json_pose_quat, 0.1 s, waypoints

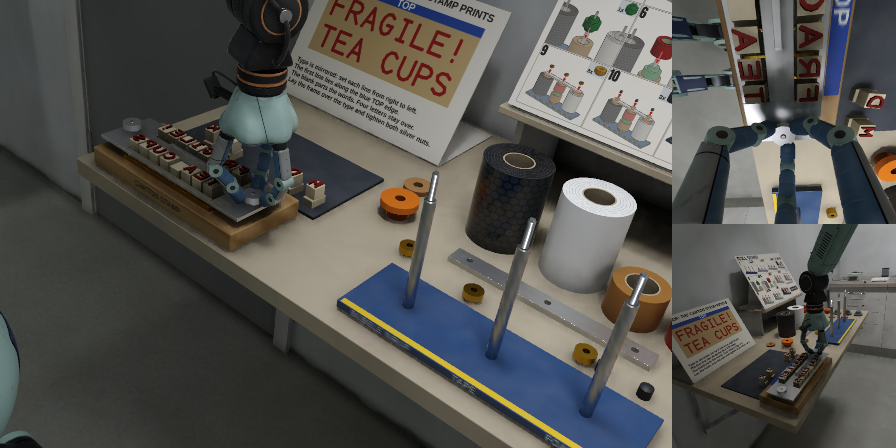R 363 -101 60, 0 0 -100, 85 -52 0, 19, tips 0 -19 145, 16 6 145, -11 12 144. Base. Camera -232 -695 589, 66 50 -56, 66 -74 11
{"arm": {"position": [0.363, -0.101, 0.060], "rotation": [0.001, -0.873, -0.487, 0.001], "gripper": 0.019, "thumb": [0.000, -0.019, 0.145], "index": [0.016, 0.006, 0.145], "middle": [-0.011, 0.012, 0.144]}, "base": [0.000, 0.000, 0.000]}

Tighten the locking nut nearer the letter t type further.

{"arm": {"position": [0.363, -0.100, 0.061], "rotation": [0.001, -0.874, -0.486, 0.001], "gripper": 0.005, "thumb": [0.000, 0.001, 0.133], "index": [-0.014, -0.002, 0.126], "middle": [0.005, -0.014, 0.127]}, "base": [-0.001, 0.000, 0.000]}
